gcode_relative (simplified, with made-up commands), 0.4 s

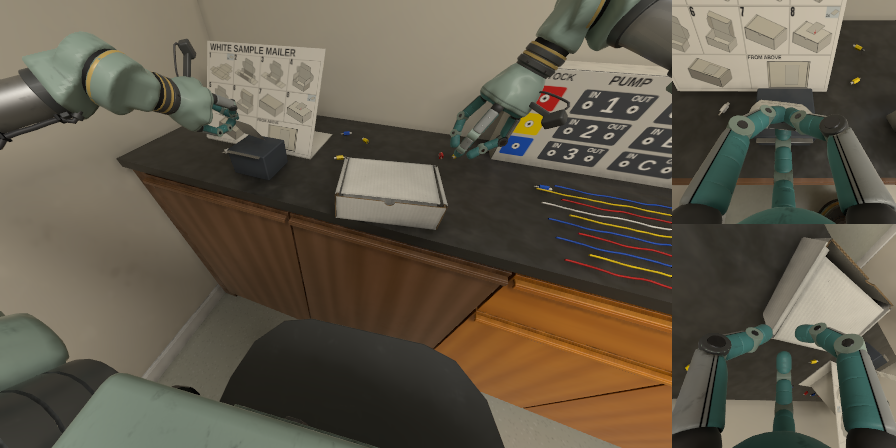R 597 -148 148, -1 34 -94, -5 94 34, 29, tips 0 -23 147, 19 11 146, -19 11 146. L 589 382 169, 84 -12 -53, 14 -89 42, 0, tips 0 7 145, 6 -1 147, -5 -4 145. Base. Head 13 46. Camera 105 19 377, 68 15 -72, 22 -98 0

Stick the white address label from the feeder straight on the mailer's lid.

T1 G91 G1 X-0.3 Y-0.2 Z0.1 A0.0 B0.0 C0.0 S28.9
T2 G91 G1 X-2.1 Y0.0 Z11.6 A0.1 B0.0 C0.0 S25.0
